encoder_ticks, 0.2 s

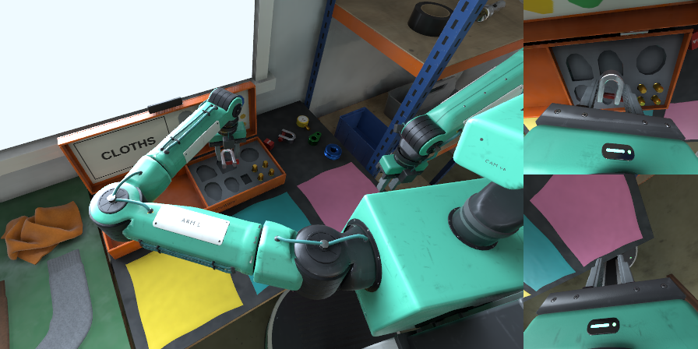R joints 137 20 -117 141 -63 54 -79, 300 -66 168, 0 0 -100, -1 -100 0, 27. L joints 85 67 -82 111 89 -94 47, 525 369 116, 0 0 -100, 6 -100 0, 46. Torso joints 554. Base. Camera -92 422 842, 58 -16 -80, -19 -98 6
3608,2276,713,3650,1330,2658,1151,27,3015,2812,1114,3315,3065,981,2588,46,554,0,0,2048

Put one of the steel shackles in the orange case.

3608,2277,713,3650,1330,2658,1151,27,3002,2851,1119,3296,3060,989,2629,39,554,0,0,2048
